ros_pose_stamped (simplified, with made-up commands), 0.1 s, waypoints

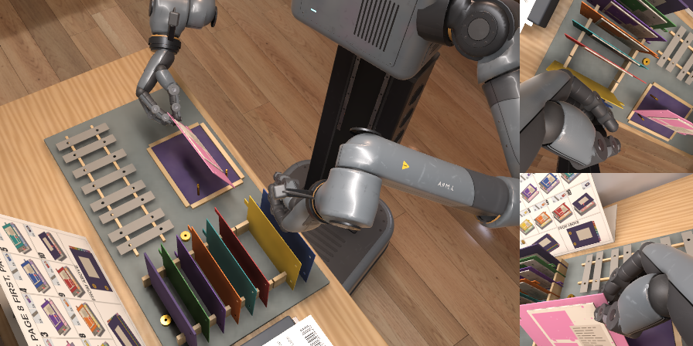R 389 -208 158, 17 84 -51, 88 -37 -31, 0, tips 17 41 123, 24 53 125, 6 53 124, -13 47 120. L 432 85 257, -50 -79 -36, -34 -20 92, 5, tips 17 -36 124, 24 -58 124, 6 -58 124, -14 -58 121. Camera 903 357 1091, -47 -31 -83, -63 77 6
right_pose: {position: {x: 0.3889, y: -0.2084, z: 0.1581}, orientation: {x: -0.763, y: -0.415, z: -0.319, w: 0.379}}
right_gripper: {position: 0.0000}
right_thumb: {thumb_x: 0.0168, thumb_y: 0.0414, thumb_z: 0.1227}
right_index: {index_x: 0.0240, index_y: 0.0533, index_z: 0.1250}
right_middle: {middle_x: 0.0056, middle_y: 0.0526, middle_z: 0.1243}
right_ring: {ring_x: -0.0126, ring_y: 0.0467, ring_z: 0.1201}
left_pose: {position: {x: 0.4319, y: 0.0846, z: 0.2571}, orientation: {x: 0.768, y: -0.297, z: -0.107, w: 0.557}}
left_gripper: {position: 0.0054}
left_thumb: {thumb_x: 0.0167, thumb_y: -0.0358, thumb_z: 0.1236}
left_index: {index_x: 0.0245, index_y: -0.0576, index_z: 0.1243}
left_middle: {middle_x: 0.0056, middle_y: -0.0579, middle_z: 0.1245}
left_ring: {ring_x: -0.0135, ring_y: -0.0579, ring_z: 0.1213}

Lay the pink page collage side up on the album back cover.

right_pose: {position: {x: 0.3886, y: -0.2200, z: 0.1551}, orientation: {x: -0.776, y: -0.381, z: -0.270, w: 0.423}}
right_thumb: {thumb_x: 0.0223, thumb_y: 0.0712, thumb_z: 0.1076}
right_index: {index_x: 0.0220, index_y: 0.0323, index_z: 0.1149}
right_middle: {middle_x: 0.0056, middle_y: 0.0432, middle_z: 0.1188}
right_ring: {ring_x: -0.0126, ring_y: 0.0432, ring_z: 0.1184}
left_pose: {position: {x: 0.4315, y: 0.0853, z: 0.2571}, orientation: {x: 0.770, y: -0.297, z: -0.106, w: 0.555}}
left_thumb: {thumb_x: 0.0173, thumb_y: -0.0364, thumb_z: 0.1232}
left_index: {index_x: 0.0243, index_y: -0.0570, index_z: 0.1245}
left_middle: {middle_x: 0.0056, middle_y: -0.0580, middle_z: 0.1245}
left_ring: {ring_x: -0.0139, ring_y: -0.0578, ring_z: 0.1213}
